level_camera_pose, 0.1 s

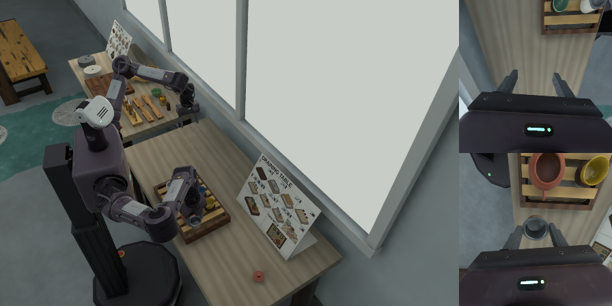R -161 1260 908, 1 100 -1, 77 0 64, 56. L -217 1126 1420, 0 100 0, -91 0 -42, 74. Base. Camera 1440, -1 69 73, 100 1 0
R460815477501600499577500564056 L446781605500600500409500458074 B500500500

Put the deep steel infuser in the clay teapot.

R455815490500600500577500564050
